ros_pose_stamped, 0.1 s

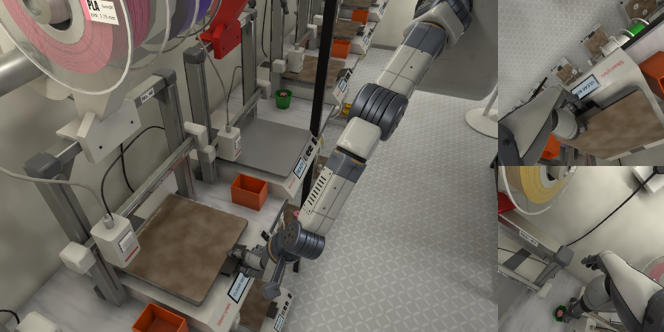R 528 -53 346, 0 0 -100, 100 0 0, 96, tips 15 -12 123, 21 106 124, 4 106 125, -13 107 122, -28 104 102. L 337 598 8, 95 -7 -31, 32 7 95, 10, tips 14 -33 124, 24 -60 126, 4 -57 124, -10 -41 57, -22 -40 52. Camera 110 978 682, 33 -67 -67, -91 -42 -2
right_pose: {position: {x: 0.5284, y: -0.0525, z: 0.3459}, orientation: {x: -0.707, y: -0.707, z: 0.000, w: 0.000}}
right_gripper: {position: 0.0960}
right_thumb: {thumb_x: 0.0149, thumb_y: -0.0119, thumb_z: 0.1231}
right_index: {index_x: 0.0211, index_y: 0.1056, index_z: 0.1242}
right_middle: {middle_x: 0.0039, middle_y: 0.1062, middle_z: 0.1253}
right_ring: {ring_x: -0.0126, ring_y: 0.1067, ring_z: 0.1216}
right_little: {little_x: -0.0281, little_y: 0.1044, little_z: 0.1022}
left_pose: {position: {x: 0.3374, y: 0.5977, z: 0.0077}, orientation: {x: 0.568, y: 0.578, z: 0.378, w: 0.448}}
left_gripper: {position: 0.0103}
left_thumb: {thumb_x: 0.0140, thumb_y: -0.0334, thumb_z: 0.1239}
left_index: {index_x: 0.0242, index_y: -0.0599, index_z: 0.1261}
left_middle: {middle_x: 0.0037, middle_y: -0.0575, middle_z: 0.1238}
left_ring: {ring_x: -0.0099, ring_y: -0.0415, ring_z: 0.0574}
left_little: {little_x: -0.0219, little_y: -0.0403, little_z: 0.0520}

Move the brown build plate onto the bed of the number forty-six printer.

right_pose: {position: {x: 0.5283, y: -0.0522, z: 0.3460}, orientation: {x: -0.707, y: -0.707, z: 0.000, w: 0.000}}
left_pose: {position: {x: 0.3373, y: 0.5982, z: 0.0076}, orientation: {x: 0.568, y: 0.578, z: 0.378, w: 0.447}}
left_gripper: {position: 0.0138}
left_thumb: {thumb_x: 0.0144, thumb_y: -0.0324, thumb_z: 0.1241}
left_index: {index_x: 0.0233, index_y: -0.0603, index_z: 0.1252}
left_middle: {middle_x: 0.0057, middle_y: -0.0615, middle_z: 0.1248}
left_ring: {ring_x: -0.0099, ring_y: -0.0405, ring_z: 0.0614}
left_little: {little_x: -0.0210, little_y: -0.0395, little_z: 0.0560}
